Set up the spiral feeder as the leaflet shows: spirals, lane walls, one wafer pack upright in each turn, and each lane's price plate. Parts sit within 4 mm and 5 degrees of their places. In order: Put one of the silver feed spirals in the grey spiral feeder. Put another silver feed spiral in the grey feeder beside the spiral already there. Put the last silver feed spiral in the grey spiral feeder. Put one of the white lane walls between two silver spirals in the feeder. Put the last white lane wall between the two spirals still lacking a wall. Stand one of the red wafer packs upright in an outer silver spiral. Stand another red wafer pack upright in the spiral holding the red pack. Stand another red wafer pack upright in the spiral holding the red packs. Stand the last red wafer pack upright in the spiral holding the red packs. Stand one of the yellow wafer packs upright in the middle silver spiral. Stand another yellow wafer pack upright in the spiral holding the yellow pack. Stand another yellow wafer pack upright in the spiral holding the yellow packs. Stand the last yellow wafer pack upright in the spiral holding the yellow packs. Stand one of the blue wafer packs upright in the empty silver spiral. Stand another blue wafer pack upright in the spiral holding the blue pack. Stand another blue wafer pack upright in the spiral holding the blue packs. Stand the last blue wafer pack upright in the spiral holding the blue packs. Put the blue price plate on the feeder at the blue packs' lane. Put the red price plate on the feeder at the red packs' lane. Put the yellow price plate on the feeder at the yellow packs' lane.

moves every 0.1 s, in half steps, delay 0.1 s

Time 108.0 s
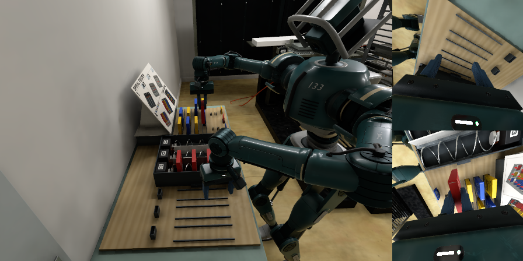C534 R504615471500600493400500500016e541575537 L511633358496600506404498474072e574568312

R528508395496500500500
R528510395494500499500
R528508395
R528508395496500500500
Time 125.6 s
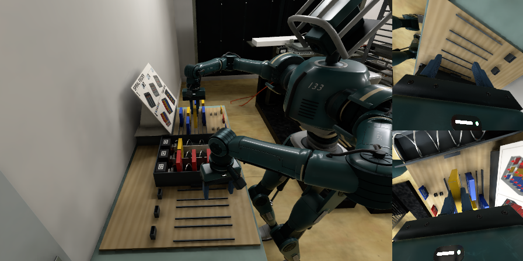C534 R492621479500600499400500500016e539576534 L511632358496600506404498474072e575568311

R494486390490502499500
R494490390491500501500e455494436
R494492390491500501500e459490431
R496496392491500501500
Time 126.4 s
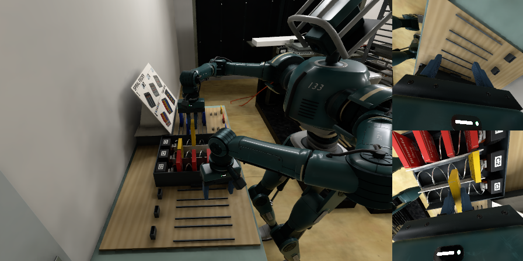C534 R490619434500599490400500500016e523575505 L511632358496600506404498474072e575568311

R499516479
R500512496
hold
hold
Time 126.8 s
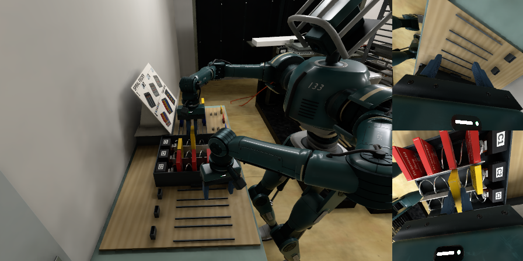C534 R490622430500599489400500500016e522576503 L511632358496600506404498474072e575568311

R500500500
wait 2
R501504502501498502500
R502508503
R500514504
R499518503
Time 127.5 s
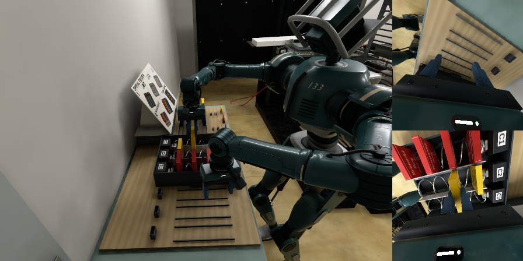C534 R490623431499599490400499500016e522577504 L511632358496600506404498474072e575568311

R501518502
R501514502
R500508504
R500504507
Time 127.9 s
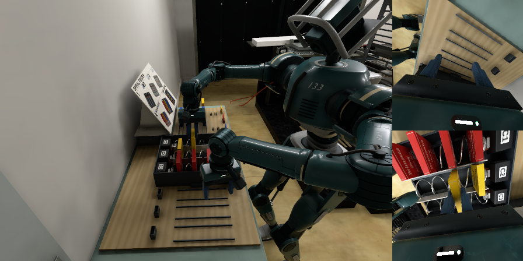C534 R490626431499599490400499500016e523578504 L511632358496600506404498474072e575568311

R500504504503500501500
R501508497507500500500
R500520493512500500500
R499530491513500499500
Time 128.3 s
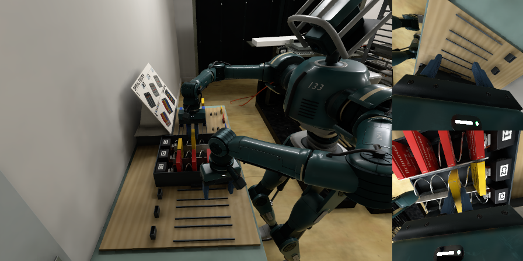C534 R490628431499600493400499500016e522579502 L511632358496600506404498474072e575568311

R500538493510500501500
R501540494507500500500
R501532497
R499522498
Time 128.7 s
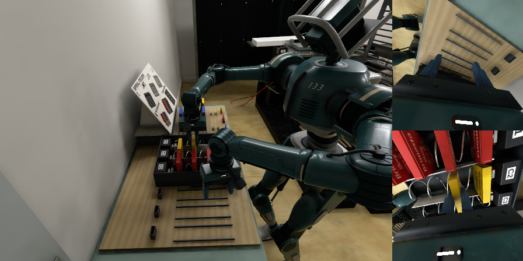C534 R490636430500600500400500500016e521581498 L511632358496600506404498474072e575568311

R500512500
hold
hold
R500502500500500500514
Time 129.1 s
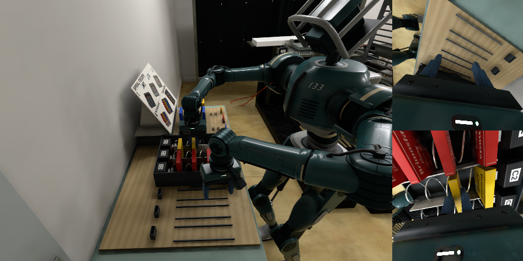C534 R490638430499600500400499500016e521582498 L511632358496600506404498474072e575568311

R500502500500500500512
hold
hold
R500488500
